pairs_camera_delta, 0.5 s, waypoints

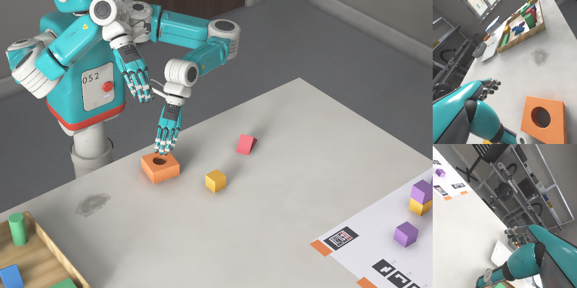R -147 -107 1416, 9 84 54, 50 43 -75, 63, tips 10 -8 81, 14 69 82, 3 70 83, -8 70 80, -19 69 68. L -125 -10 1682, -17 76 63, 15 -61 78, 63, tips 10 20 74, 14 -80 75, 3 -80 77, -9 -80 75, -18 -75 63. Camera 1143, 1 -79 -62

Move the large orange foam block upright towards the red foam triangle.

R: position x=+0 y=+0 z=+0 | L: position x=+7 y=+1 z=+21 rotation rx=-1.1 ry=-31.2 rz=+3.2 thumb thumb_x=+0 thumb_y=-6 thumb_z=+3 index index_x=+0 index_y=+5 index_z=+3 middle middle_x=+0 middle_y=+3 middle_z=+2 ring ring_x=+0 ring_y=+2 ring_z=+1 little little_x=+0 little_y=-1 little_z=-1
